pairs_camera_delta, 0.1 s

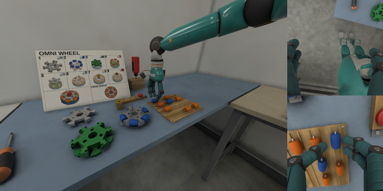R 61 3 506, 0 90 43, -43 -39 81, 28, tips 0 -24 146, 12 22 147, -12 22 147. L -346 -143 -127, 0 90 43, 76 -28 58, 126, tips 0 75 145, 12 -74 147, -12 -74 147. Base. Head -40 26. Camera 269, 0 -90 -43

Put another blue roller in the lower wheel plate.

R: position x=-1 y=+15 z=+7 rotation rx=+0.2 ry=+0.0 rz=+0.1 thumb thumb_x=+0 thumb_y=+0 thumb_z=+0 index index_x=+0 index_y=+0 index_z=+0 middle middle_x=+0 middle_y=-1 middle_z=+0 | L: position x=+0 y=+0 z=+0 | base forward=+0 left=+0 turn_left=+0.0
